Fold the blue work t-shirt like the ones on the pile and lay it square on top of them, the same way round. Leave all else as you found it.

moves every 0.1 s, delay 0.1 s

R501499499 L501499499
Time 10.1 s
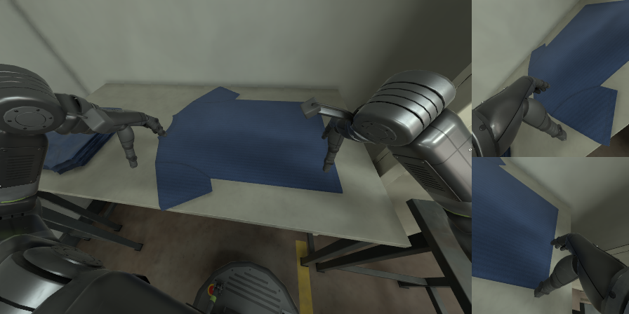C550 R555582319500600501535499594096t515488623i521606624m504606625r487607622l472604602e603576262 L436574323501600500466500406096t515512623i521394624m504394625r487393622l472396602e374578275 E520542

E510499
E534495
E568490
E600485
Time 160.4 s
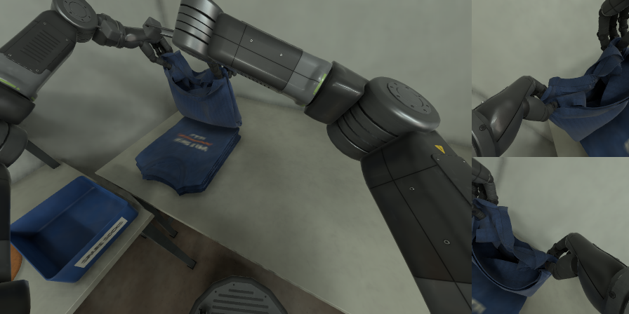C547 R486545374499589545525457587001t514542623i522559627m503559627r487551622l472550609e549535298 L441544396529590532442543431000t521454621i520437627m503443625r487448622l472446610e396537294 E505538

R489499504 L489498504 B495488500
R491499504 L491498504 B496490500
R492498503 L492499503 B497492500
R493499503 L492500503 B497493500
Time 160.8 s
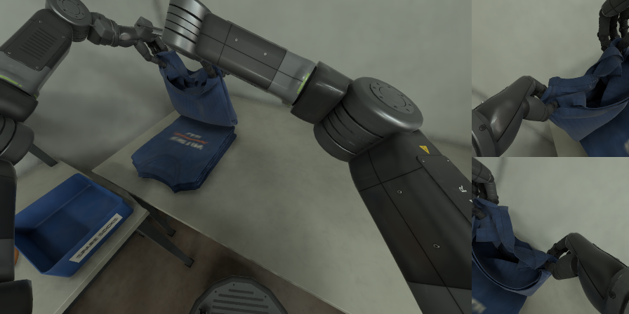C547 R482545376499589545525457587001t514542623i522559627m503559627r487551622l472550609e544535298 L437544398529590532442543431000t521454621i520437627m503443625r487448622l472446610e397537295 E505538

R494499501 L495499502 B498494500
R497498500 L498497500 B499496500
L500497499 B499498500
hold
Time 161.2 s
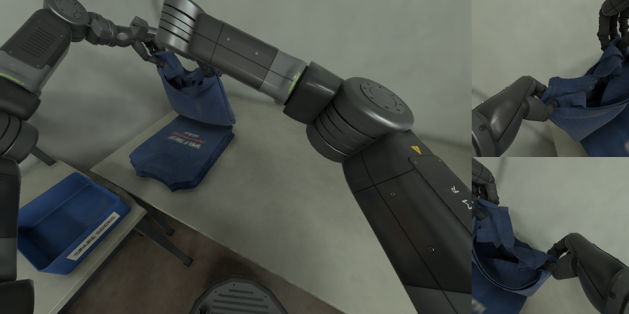C547 R480545377499589545525457587001t514542623i522559627m503559627r487551622l472550609e541534297 L435544399529590532442543431000t521454621i520437627m503443625r487448622l472446610e399537296 E505538

hold
hold
hold
hold
hold
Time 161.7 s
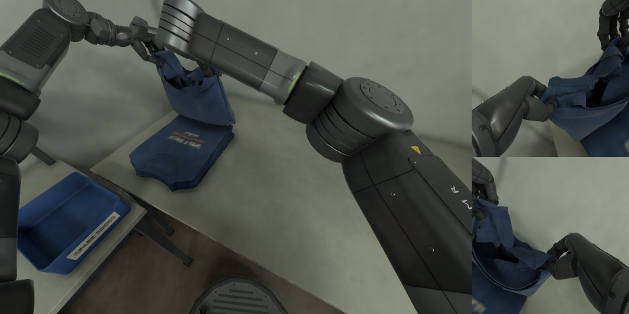C547 R480544377499589545525456587001t514542623i522559627m503559627r487551622l472550609e541534297 L435544399529590532442543431000t521454621i520437627m503443625r487448622l472446610e399537296 E505538

hold
R494508485e500498500 L495508484
R489517473e502494500 L490517471
R488519471499500500500e503493499 L487520469
R491514477e501491498 L491514476500500501500
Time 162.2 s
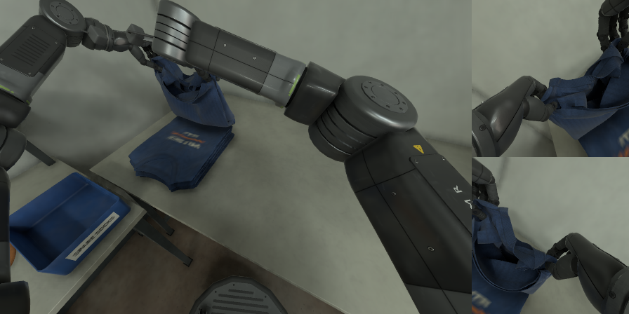C547 R477549371499589545525456587001t514542623i522559627m503559627r487551622l472550609e543533297 L432549392528590532442543431000t521454621i520437627m503443625r487448622l472446610e388541288 E505538

R495512483498500500500e500490497 L495512482498500502500
R496513486497500501500e498494498 L496511484
R495511486496500501500e495502500 L494510484497500502500
R494511484e496506501 L493511484497500502500
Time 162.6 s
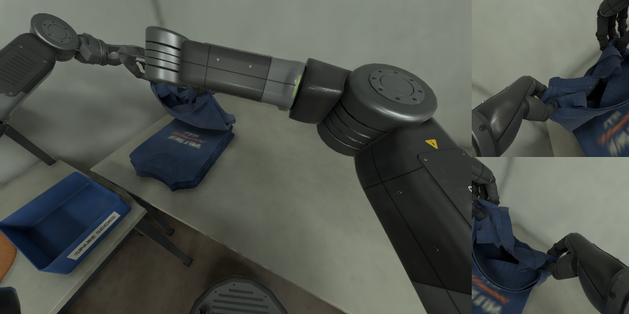C547 R474555365499590543525459588002t514542623i522559627m503559627r487551622l472550609e543531297 L430554386526591531441541430000t521454621i520437627m503443625r487448622l472446610e383543283 E505538

R493511483497500501500e495506501 L494511484497500502500
R494510485497500501500 L494511485498500502500
R494510485497500501500 L495511485498500502500
R495512485497500501500e495501500 L495513485498500502500
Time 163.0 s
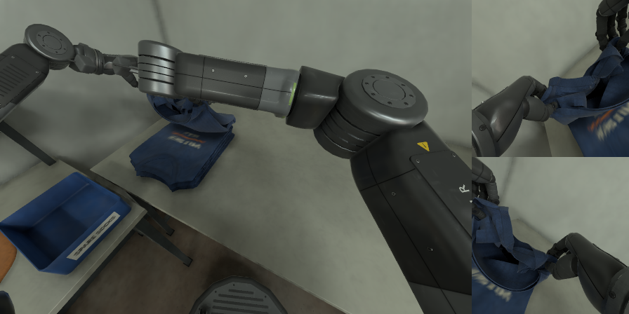C547 R472559360497592540525462589002t514542623i522559627m503559627r487551622l472550609e543532297 L427558381524593528440537429000t521454621i520437627m503443625r487448622l472446610e380544280 E505538

R495512485497500501500e496494498 L496512486498500502500
R496511486497501501500e495495498 L496512487497500502500
R495510486497500500500 L496511487497500502500
R495512487497500500500 L496512486
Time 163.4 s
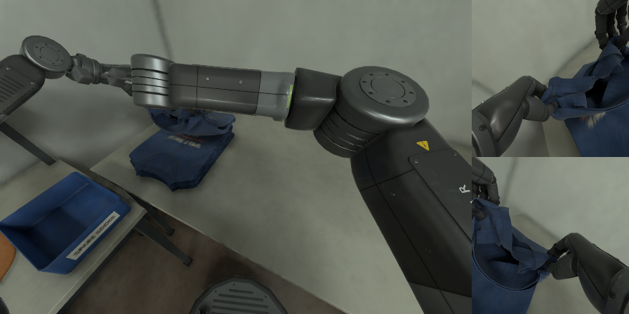C547 R469564354497593536526466590002t514542623i522559627m503559627r487551622l472550609e542531296 L425564375522594525440533428000t521454622i520437627m503443625r487448622l472446610e377546276 E505538

R495512487497500501500 L496511486498500502500
R496512487497500501500 L495511487498500502500
R496512487497500501500 L496511488498500502500
R496512487497500501500 L496511488498500502500
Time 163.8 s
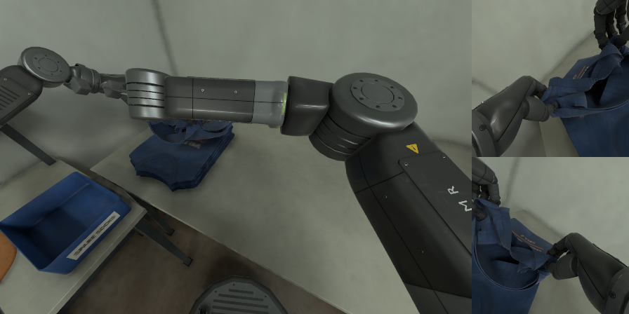C547 R467569349496595532526470592002t514542623i522559627m503559627r487551622l472550609e541533297 L423569371519595523439530427000t521454622i520437627m503443625r487448622l472446610e374548272 E505538

R495512488 L495511488497500502500
R495512489498500501500 L495511488497500502500
R496512490497501500500 L496512489498500502500
R497512490497501501500 L497513490498500502500
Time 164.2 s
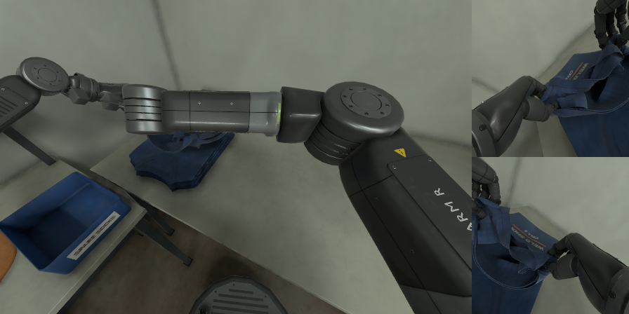C547 R464575345495596529526474593002t514542623i522559627m503559627r487551622l472550609e539537298 L420575366517597519438525426000t521454622i520437627m503443625r487448622l472446610e371549268 E505538

R498512490497500501500 L497512490498500502500
R498511490 L498511490
R499506493e497500499 L499506493499500501500
hold
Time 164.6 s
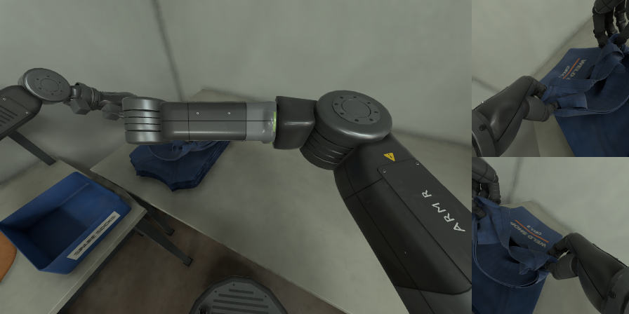C547 R463580341494597525526477594002t514542623i522558627m503559627r487551622l472550609e538539298 L419580362515597517438523425000t521454622i520437627m503443625r487448622l472446610e370550265 E505538

hold
L501499499
hold
hold
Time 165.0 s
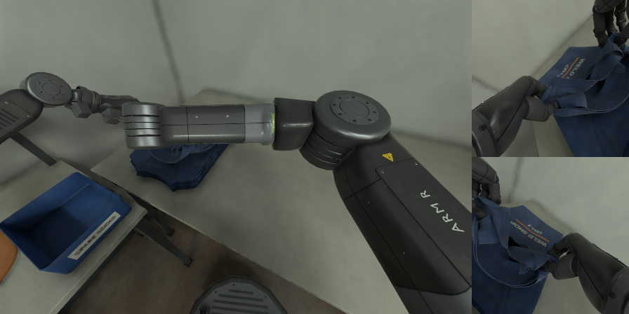C547 R463581341494596526526477594002t514542623i522558627m503559627r487551622l472550609e538539298 L419581362514598517438522425000t521454622i520437627m503443625r487448622l472446610e370550265 E505538

hold
R501498498 L502497498
R502498498 L503497498
hold
hold
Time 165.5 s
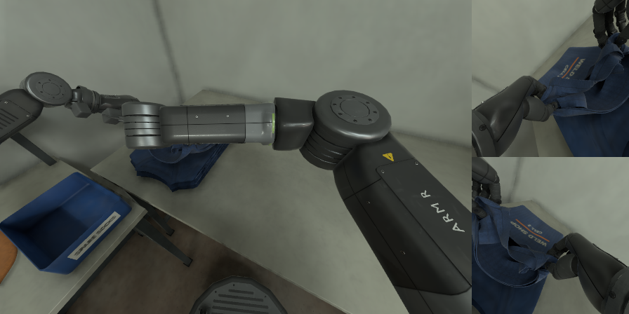C547 R463581341494597526526477594002t514542623i522558627m503559627r487551622l472550609e538539298 L419580362515598517438522425000t521454622i520437627m503443625r487448622l472446610e370550265 E505538

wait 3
R499504495499501501500 L498503496499501500500
R497510493498501501500 L495508494499501501500
R496513491497500501500 L494512492498500501500
R497512493497500501500 L496512492498500502500
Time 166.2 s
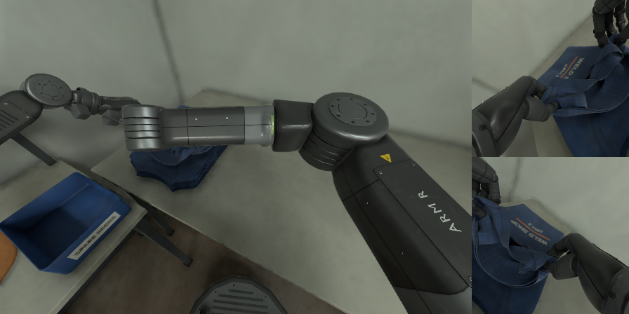C547 R462583340493597524527478594002t514542623i522558627m503559627r487551622l472550609e538540298 L418582361514598516437521425000t521454622i520437627m503443625r487448622l472446610e370551265 E505538

R498512493 L498511492
R498511493498500500500 L498510493499500502500
R498511492498500500500 L498509493499500502500
R498510492498500501500 L498509493498500501500
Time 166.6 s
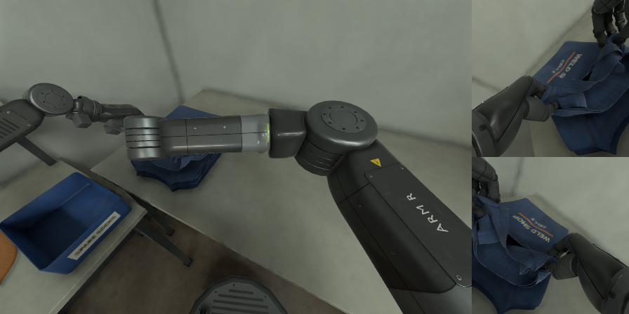C547 R461588337493598521527482595002t514542623i522558627m503559627r487551622l472550609e536544298 L416588358512598514436518425000t521454622i520437627m503443625r487448622l472446610e368552262 E505538

R498510493498500501500 L498510494498500501500
R499509494 L498509495
R499509495498501500500 L499508496499500502500
R499507495 L499506496
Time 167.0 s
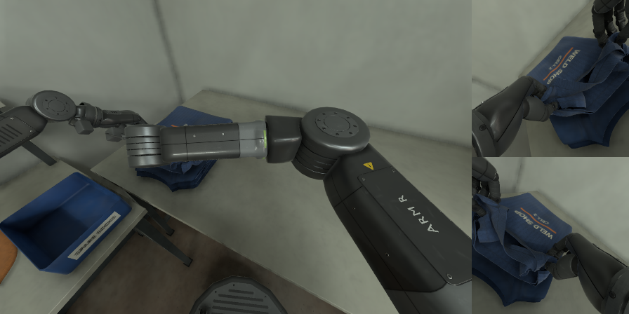C547 R460592335492598519527484595002t514542623i522558627m503559627r487551622l472550609e536546298 L415591357511599512436516425000t521454622i520437627m503443625r487448622l472446610e368553261 E505538

R500504497 L500504497499500501500
hold
hold
hold
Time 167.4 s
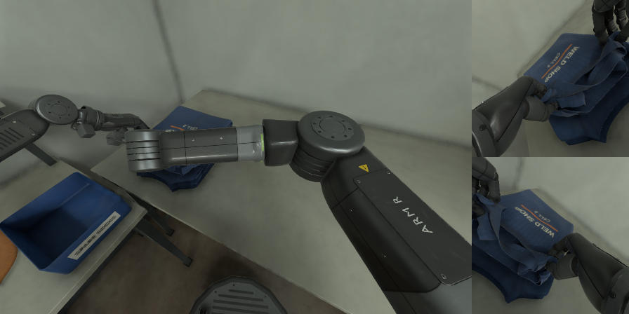C547 R459594334492598518528485595002t514542623i522558627m504559627r487551622l472550609e535547298 L415594356510599511436515425000t521454622i520438627m503443625r487448622l472446610e368553261 E505538

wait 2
L501499499
hold
L501500499
hold
L501500499
Rr500497499 L501500499t501465477
R501500498499500501500t506531483i497476489m501487494r500499499l500502500 L500500499t499473485i500525490m501509496r500499500l500499500
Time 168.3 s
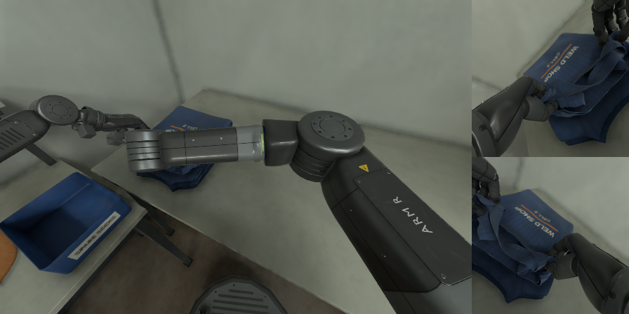C547 R459594334492598518528485595002t514542623i522558627m504559627r487551622l472550609e535547298 L415594356510599511436515425000t521454622i520438627m503443625r487448622l472446610e368553261 E505538

R500500497t503512496i498488495m501493497r500503499l500505500 L499500498t496494497i500513495m501503498r500495500l500495500
R500500496t501495501i498499498m500499498r500508500l501508500 L499500497499500501500t493509502i497504498m501499500r500493500
R500500496499500500500m500498498r501506499l499507500 L500499497t491509502i494504499l500494500
R501499496498500501500t501492501i499503499m500502499r501509500l500506500 L500499497499500501500t493511502i497500499m500496500r500495500l500494500
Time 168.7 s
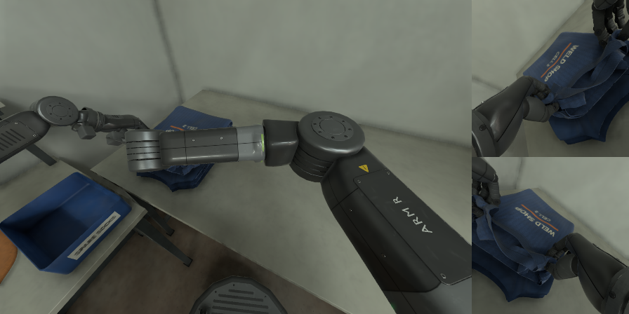C547 R459594333492598517528486595006t515537624i521558626m504559626r487556622l473556609e535548298 L414595356509599510436514424005t518461623i522440626m504442625r487443622l472442610e368553261 E505538

R501499497t500496500i500502499m500501499r501505499l500505500 L500499497499500501500t495508501i499500499
R501498497t500493500i500506499m500505499r500507500l500507500 L499499497t497509500i499496499m500495500r500495500l500495500
R500499497499499500500t500497500i500502500m500503499r500502500l500504500 L499499498499500501500t500502500i500497500m500498500r500498500l500498500
R500499497t500496500i500505501m501506500r499504501l500506500 L499500497t502502499i501495500m500496500r500496500l500496500
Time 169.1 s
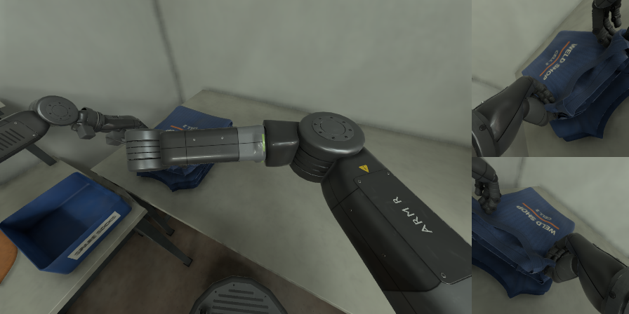C547 R459594332491598515528488595017t515530625i521562625m504562625r488564621l472563609e536548298 L414595355508599509436512424019t513472625i520438625m504437625r487437622l472435610e368553261 E505538

R500499497499500500500 L500500497499500501500t502500500r500497500
R501499497499500501500t500497500i500504500m500504501r500504500l500505500 L500500497t501503500i501496500m500496500r500495500l500495500
R500498497499500501500m500501501r500502500 L500500498499500501500m500497500
R500499497t500496500i500504500m500503500r500504500l500504500 L500500497t501504500i500496500m500496500r500496500l500496500
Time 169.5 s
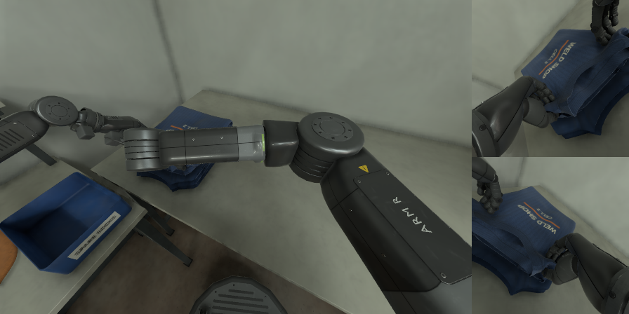C547 R459595331490599513527490596025t515527625i521566625m504568625r488567622l472569609e536548299 L413595354507599507436510424024t514473624i521434625m504434625r487433622l472431610e368553261 E505538

R500499496499500500500t500498500i500502500m500501500r500502500l500502500 L500500497t501502500
R500499496t500496500i500505500m500504500r500505500l500504500 L499500497t500504500i500495500m500496500r500496500l500496500
Rt500498500i500502500m500502500r500502500l500502500 L499500497i500496501
R500498497t500495500i500505500m500505500r500505500l500505500 L499500497t500505500i500493501m500495500r500496500l500495500
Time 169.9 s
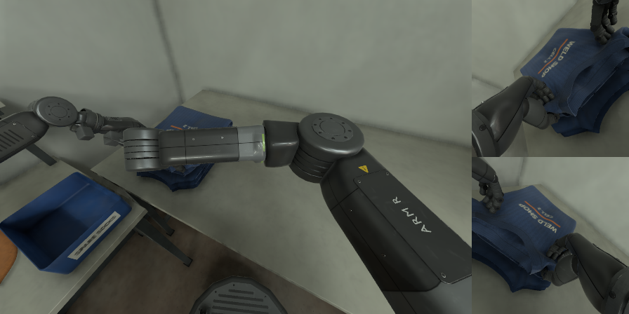C547 R458595330490599512527491596030t515524625i521569625m504570625r487570622l472572609e536548298 L413596354507600507436510424031t515476624i521430625m504430625r487430622l472428610e368553260 E505538

R501498497t500498500i500502500m500501500r500502500l500502500 L499500497t500503500i499495501m500498501l500498500
R500499496t500495500i500505500m500504500r500505500l500505500 Lt500505500i499493500m500496500r500496500l500496500
R500499497t500498500i500502500m500501500r500502500l500502500 L499500497t500502500i500496500m500498500r500498500l500498500
R500499496t500494500i500505500m500505500r500505500l501505500 Lt500505500i500494499m500494500r500495500l500495500
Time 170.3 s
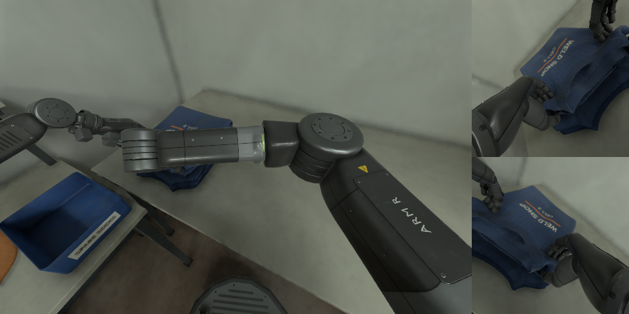C547 R458594329490599512527491596040t515519625i521575625m504575626r487575622l472577610e535548298 L412596353507600507436510424043t515481624i520422626m504426625r487425622l472423610e367553259 E505538

Rt500498500i500501500m500502500r500501500l501501500 L499500497t500502500i500497499r500498500l500498500
R500499496t500494500i500505500m500505500r500505500l500505500 L500499497t500505500i500494499m500492500r500495500l500495500
R500499496t500498500i500502500m500502500r500502500l500502500 L499499497t500503500i500496500r500497500l500497499
R500499496t500495500i500506500m500505500r500506500l500506500 L500500497t500505500i501494500m500492500r500495500l500495499
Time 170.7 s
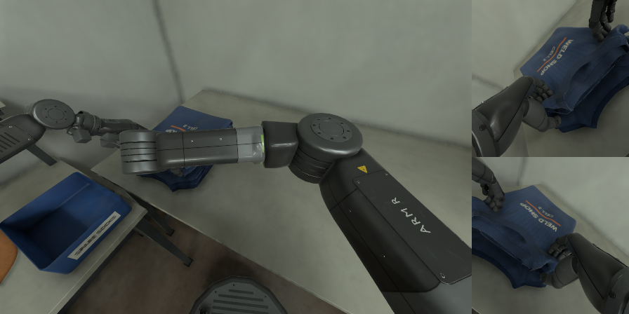C547 R458594329490599512527491596047t515516625i521578625m504578626r487578622l473580610e535548298 L411597352507600507436510424050t515485624i521418625m504420625r487421622l472419610e367553258 E505538

R501499497i500504500 L500500497
L500499498
Li500500501
Li500501501
